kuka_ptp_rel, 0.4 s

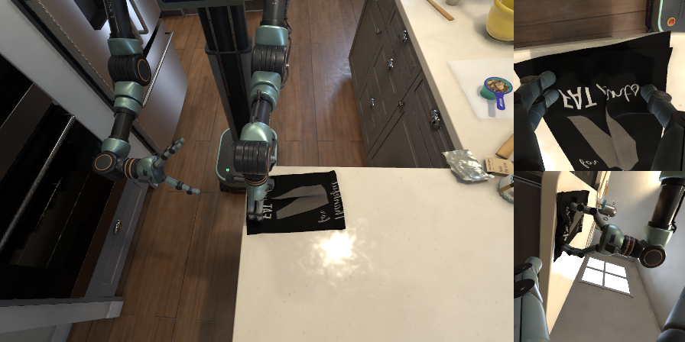R joints 30 1 51 86 -88 -119, 575 -12 1030, 3 100 -8, -33 9 94, 126, tips 0 -78 144, 12 104 128, -12 103 128. L joints 38 -6 60 -5 -98 -6, 610 182 940, 0 0 -100, -99 16 0, 99, tips 0 59 146, 12 -58 147, -12 -57 147. Torso joints 842. Camera 859 242 1586, -47 -11 -88, -6 99 -9

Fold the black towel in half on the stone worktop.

L: PTP_REL {A1 -0.08, A2 -0.04, A3 -0.89, A4 -0.03, A5 0.97, A6 0.10}
L: GRIP(99.8)
